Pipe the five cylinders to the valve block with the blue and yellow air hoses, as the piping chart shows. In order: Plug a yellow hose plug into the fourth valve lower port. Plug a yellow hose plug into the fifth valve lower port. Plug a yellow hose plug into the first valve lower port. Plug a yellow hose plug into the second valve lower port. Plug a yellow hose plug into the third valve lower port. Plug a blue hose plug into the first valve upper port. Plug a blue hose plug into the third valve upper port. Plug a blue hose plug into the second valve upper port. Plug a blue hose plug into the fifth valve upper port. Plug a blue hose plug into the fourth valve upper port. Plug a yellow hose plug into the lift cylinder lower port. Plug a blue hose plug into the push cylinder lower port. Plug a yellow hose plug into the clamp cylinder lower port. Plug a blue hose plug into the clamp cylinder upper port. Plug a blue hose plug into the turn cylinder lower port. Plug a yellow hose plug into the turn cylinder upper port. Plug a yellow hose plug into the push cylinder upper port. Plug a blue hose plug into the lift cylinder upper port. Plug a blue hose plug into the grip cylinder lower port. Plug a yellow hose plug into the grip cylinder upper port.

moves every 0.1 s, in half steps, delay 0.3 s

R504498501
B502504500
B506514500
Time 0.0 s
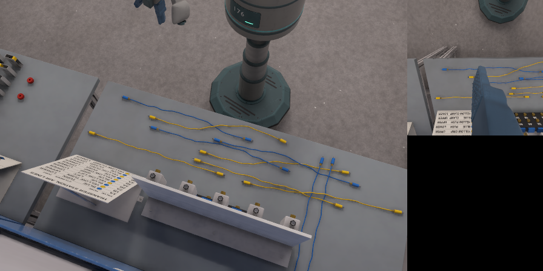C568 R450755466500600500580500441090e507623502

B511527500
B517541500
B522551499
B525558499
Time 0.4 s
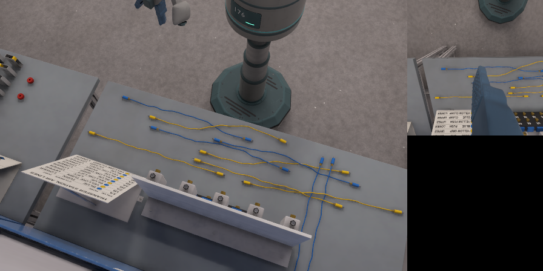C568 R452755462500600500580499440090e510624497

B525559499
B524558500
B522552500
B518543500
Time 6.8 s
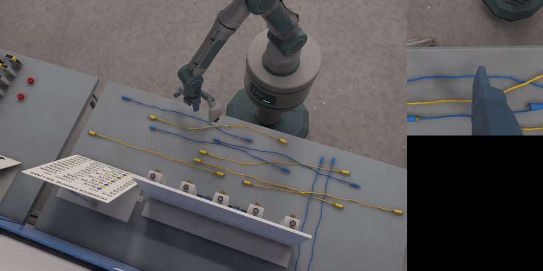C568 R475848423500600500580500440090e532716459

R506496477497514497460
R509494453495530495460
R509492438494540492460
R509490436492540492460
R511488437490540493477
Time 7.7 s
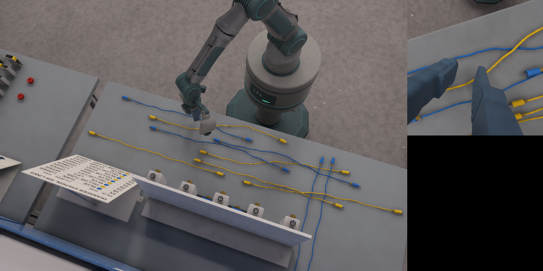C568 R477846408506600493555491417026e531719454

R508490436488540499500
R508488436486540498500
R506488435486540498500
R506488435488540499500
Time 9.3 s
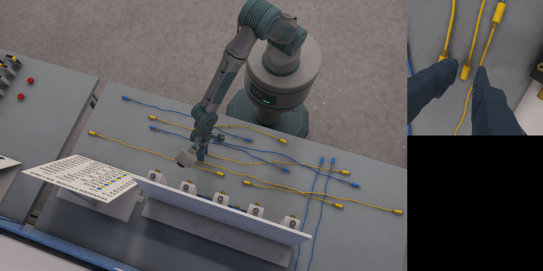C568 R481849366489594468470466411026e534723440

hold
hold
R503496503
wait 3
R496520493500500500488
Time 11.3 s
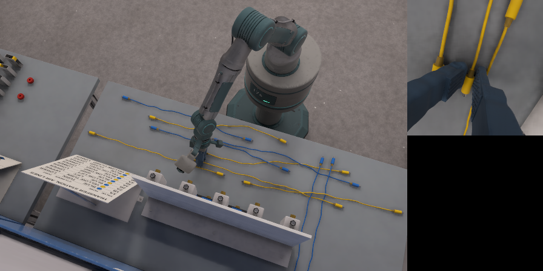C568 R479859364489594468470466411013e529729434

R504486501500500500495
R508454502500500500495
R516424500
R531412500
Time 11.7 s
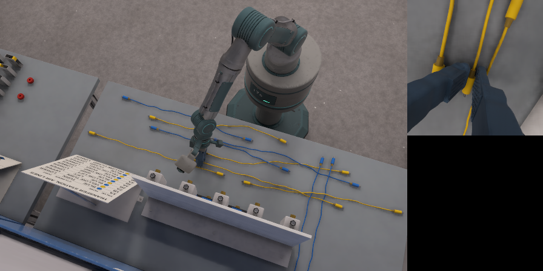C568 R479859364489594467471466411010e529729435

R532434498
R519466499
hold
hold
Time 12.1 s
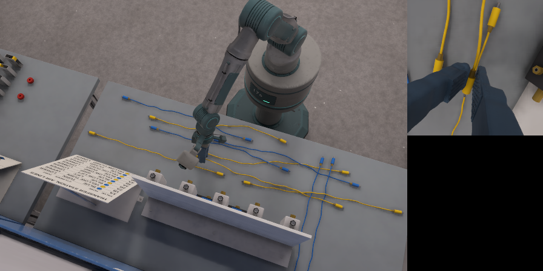C568 R484845364489594467471465411010e537722441

hold
R501496502
hold
hold
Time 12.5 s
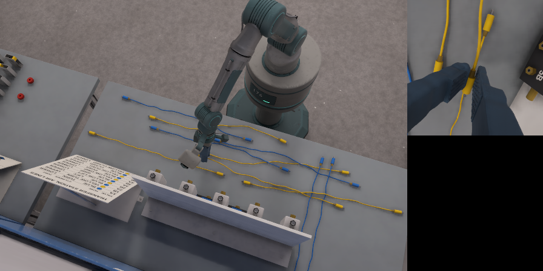C568 R484844363489594467471466411010e537721441

hold
hold
R513496497504486501500
R522496496508470500500
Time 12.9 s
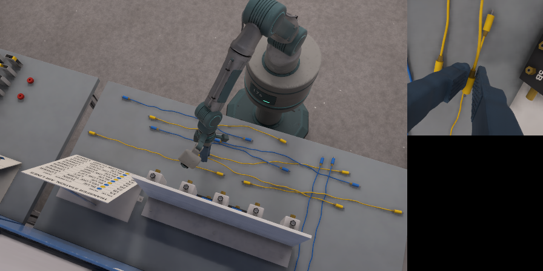C568 R484844363489594467471465411010e537721441

R527496493510460501500
R525496492508460500500
R525496490508460502500
R525496490508462502500
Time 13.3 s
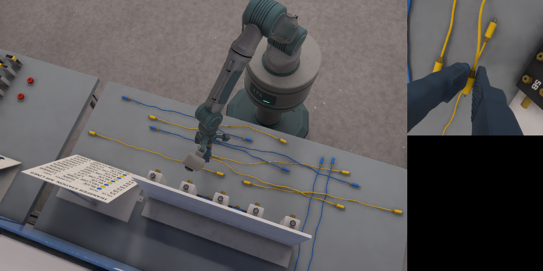C568 R488844363494595470486470406010e537722440

R524494488510462503500
R522494487510460503500
R521494485507460504500
R519496484507462504500
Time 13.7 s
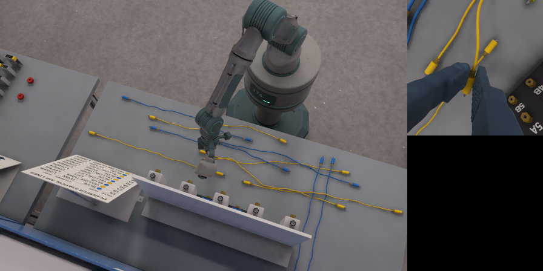C568 R492843360500597475513475404010e538723438

R517494484507462504500
R513496483507462506500
R511496482507462506500
R510496480505462505500
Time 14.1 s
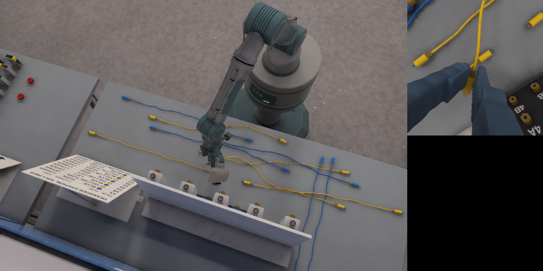C568 R496842357503598481539482410010e538725434

R508496477504460507500
R506496477504462507500
R506496477504462509500
R505494476504462507500
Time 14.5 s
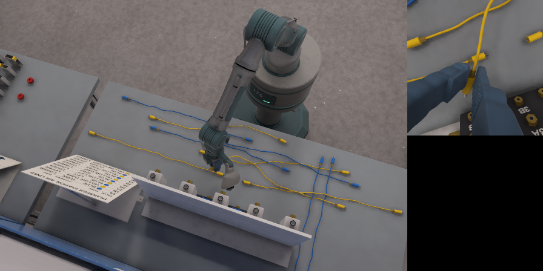C568 R498842353503599486563487423010e539727430

R502494478504460509500
R500498479502462509500
R498500477502464509500
R497502474500466508500
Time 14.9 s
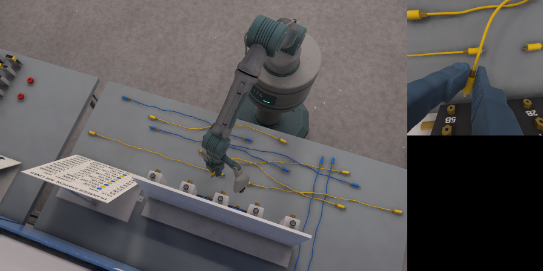C568 R498842348500599490582494443010e539730426

R492522469500472506500
R489542466501482504500
R489554466499492502500
R493550471
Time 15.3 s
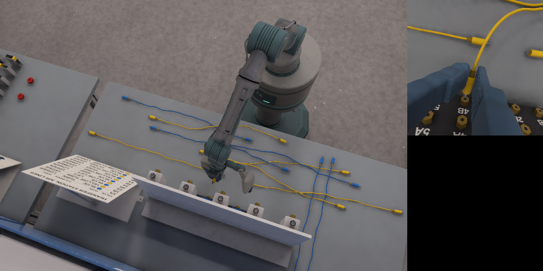C568 R498843342497599490593499464010e539733422

R496530484
hold
hold
R501496502
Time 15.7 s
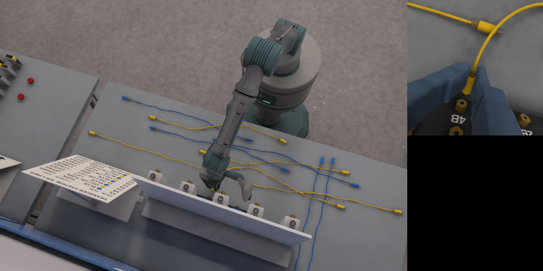C568 R496853336497599490594500467010e536741416

hold
R499498496
R496498491500498500500
R496498486
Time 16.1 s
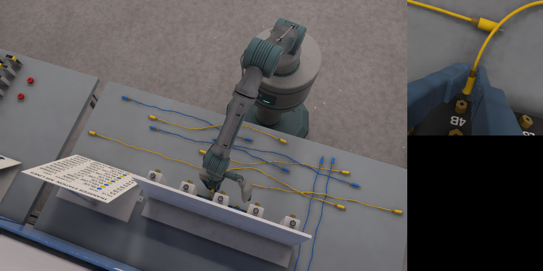C568 R496853336497599490594500467010e536741416

R496498486
R495496488
R494498490
R494496490
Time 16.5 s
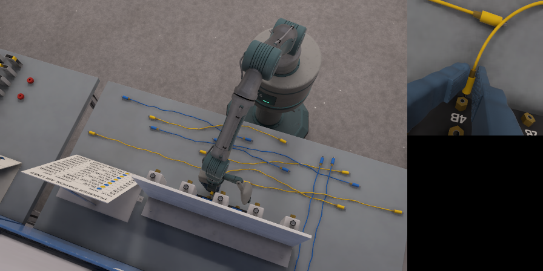C568 R495853333497599490595500468010e536743414

R495496488
R496496486
R494496484499500502500
R494496484
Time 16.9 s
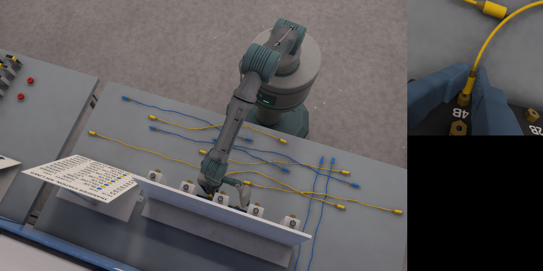C568 R494854331497599490595500468010e535745412

hold
R498498493
R501496502
R502496507
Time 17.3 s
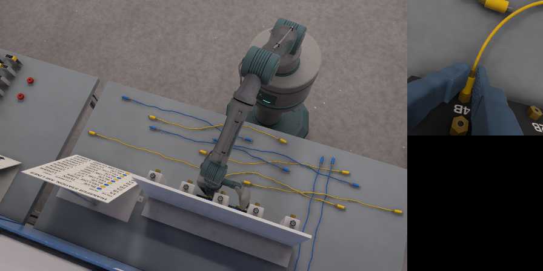C568 R493853330497600491595500467010e535747411

hold
hold
R503496505500500500516
R501496502
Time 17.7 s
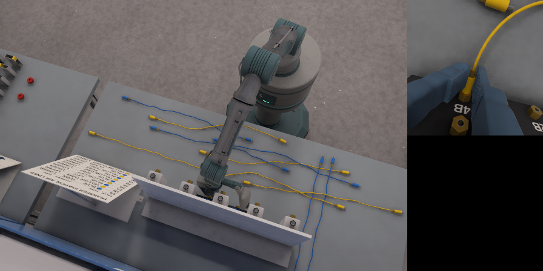C568 R493853330496599490595500468010e535746412

hold
hold
R502498501
R503496503
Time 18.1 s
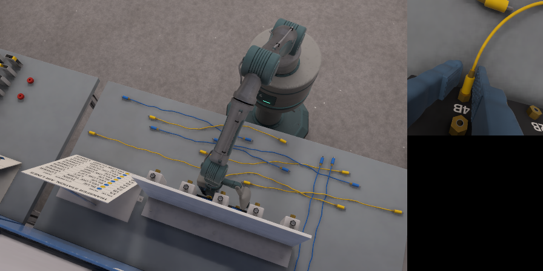C568 R494853330496599490595501468026e535746412

R506492510
R507486521
R511466534
R514444546
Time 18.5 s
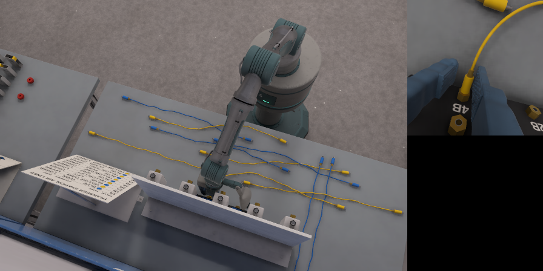C568 R494853330496599490595501468026e535745412

R517434552501494498500
R515442552501488498500
R510464540501478496500
R505484526503468497500
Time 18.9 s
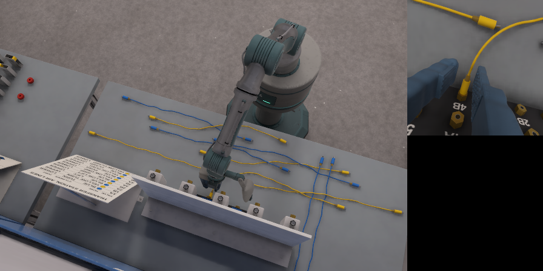C568 R497844338496599490595500469026e538736420

R501500517503462497500
R500504515503460497500
R500504516504460495500
R500502515504460495500
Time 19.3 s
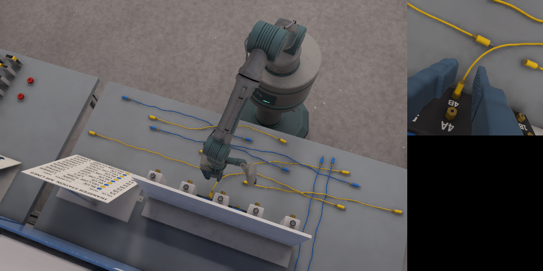C568 R498840344500600490599499488026e539732424

R498502514503460497500
R500502515505460497500
R500502516505460497500
R500504516505460497500
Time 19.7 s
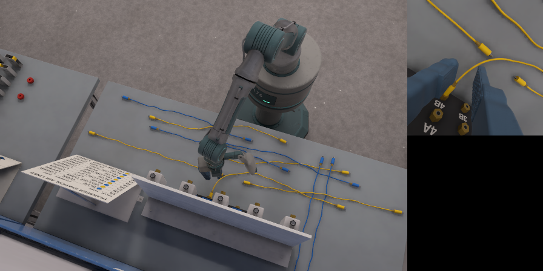C568 R498841346505600493599496517026e537733424

R500504516502462499500
R500504516504462499500
R500502516504460499500
R498504514504460499500
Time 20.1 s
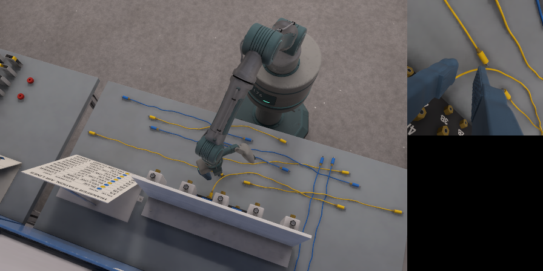C568 R498842349508600498590493543026e536734423

R499506512504460499500
R499508510504460499500
R500508508506460500500
R500510506506462500500
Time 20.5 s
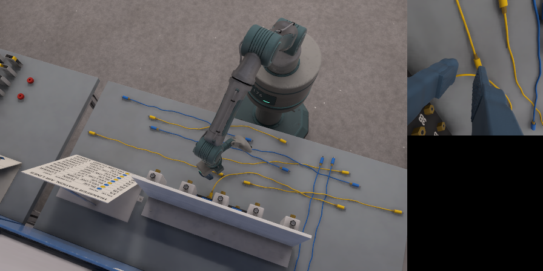C568 R497844352509600503575491566026e535735422

R501512504504462499500
R501512504504460501500
R498510506504460501500
R499510504504464501500
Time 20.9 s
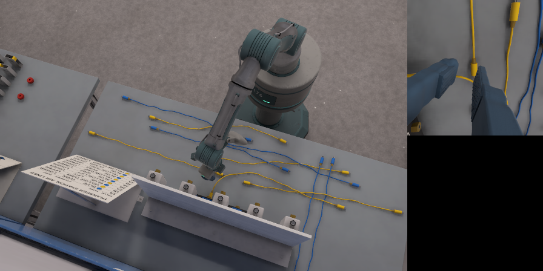C568 R497846353508599509554488583026e535737420

R499506504504476501500
hold
hold
hold
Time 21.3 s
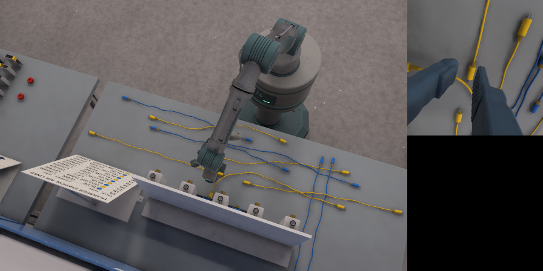C568 R497849353505599513532486594026e535739418

hold
R504516509498500499490
R508536517
R506544516
R502538507
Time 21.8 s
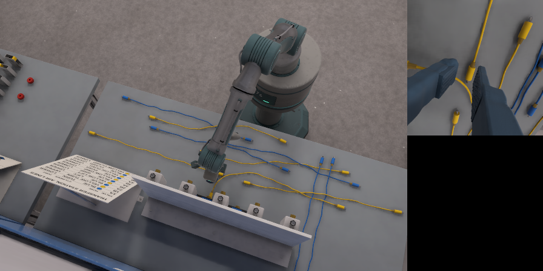C568 R497849354504599513531486594025e535739418

R500530500
R503524503502502501500
R505512512507500498500
R507502521516500496500
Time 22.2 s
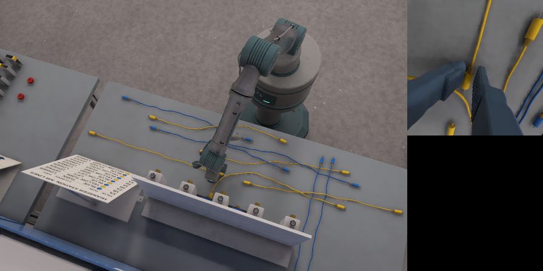C568 R498858355505599513531486594016e534741416

R508502529525500490500
R508502529532500490500
R506502522523500492500
R504502516
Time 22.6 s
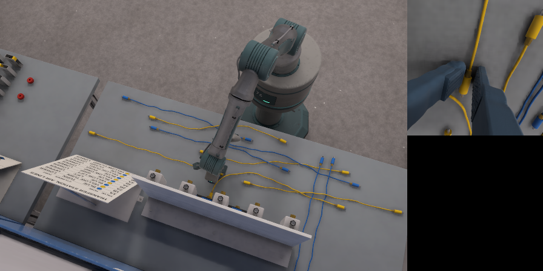C568 R499859358507597522531476592016e533745414

hold
hold
hold
hold
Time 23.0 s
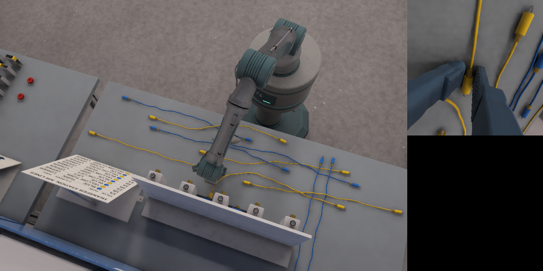C568 R500859360511594531530467589016e532748411

hold
R502504507502500499484
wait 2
R502504507502500501500
hold
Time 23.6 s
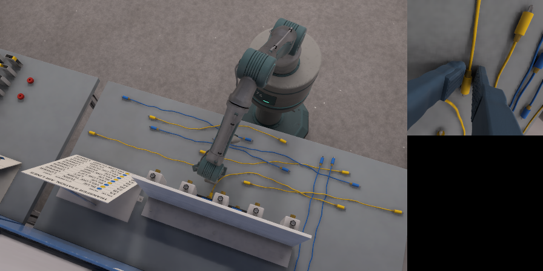C568 R500859360511594532530467589016e532749411

hold
hold
hold
R498484506
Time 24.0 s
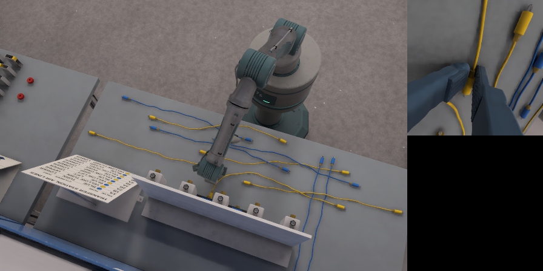C568 R500859360511594532530466589010e532749411

R495452509
R487422515
R480412526
R480432528
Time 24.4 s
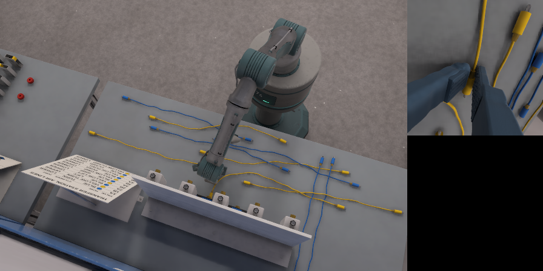C568 R499856361511594533530466589010e532747412

R489464518
hold
hold
hold
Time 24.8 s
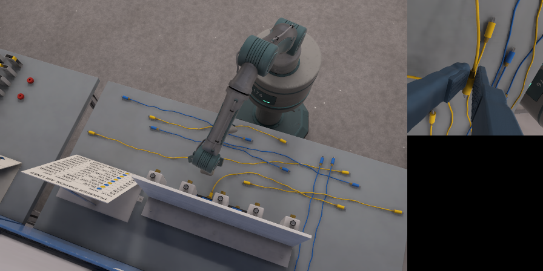C568 R496843365511594532531466589010e533740418

R497496495501516498500
R494496490501530498500
R492496485499540496500
R491496487499540496500
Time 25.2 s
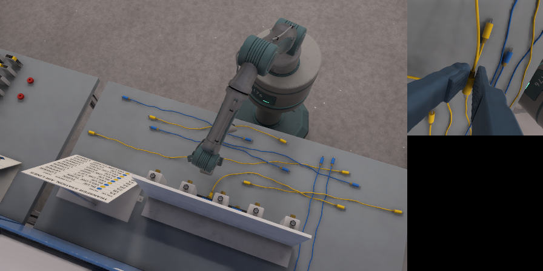C568 R496843365512594532533466588010e532741418

R491496487499540496500
R492498485499540498500
R494496484499540498500
R494496486499540498500
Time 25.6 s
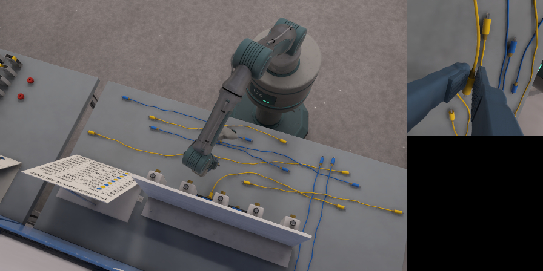C568 R494843362523593528555464575010e528745417

R491496487497540497500
R492494485497540497500
R492494485497540497500
R492494483499540496500
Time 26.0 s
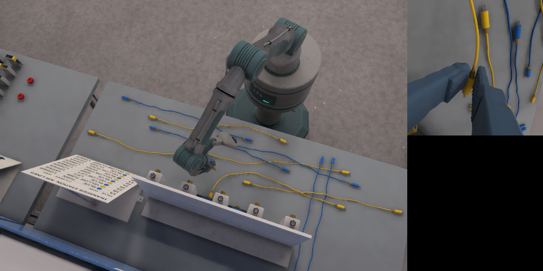C568 R492843358531593520573464558010e524747417

R492496483497540497500
R492496483497540497500
R491494487496540499500
R489494487497540497500
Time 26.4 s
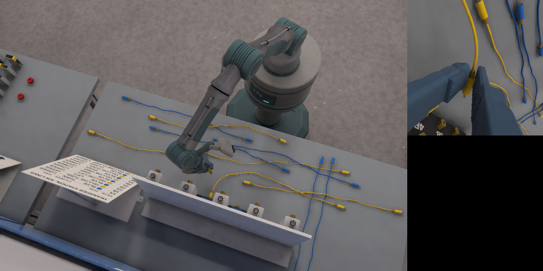C568 R490842355537592509585462535010e521748419

R490494485497540497500
R490496483497540497500
R490494483496540499500
R488494484496538501500
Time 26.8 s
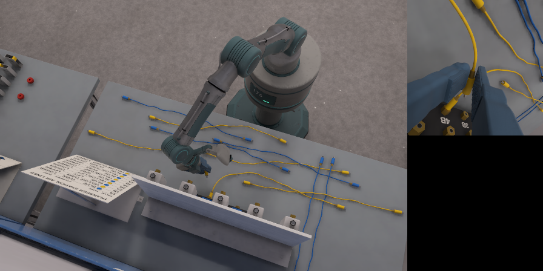C568 R488842351540592497591461511010e519747421

R488498482496538499500
R489506480496536499500
R489524474498528499500
R488540468498518501500
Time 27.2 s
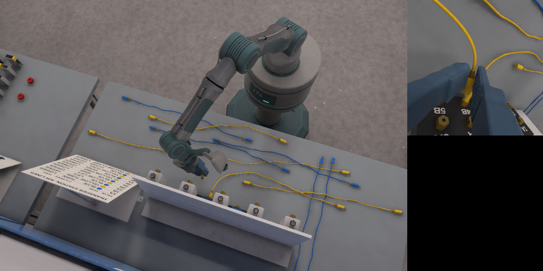C568 R486841348538591484591460487010e519744424

R489552466
R492552471498504501500
R496532484
hold
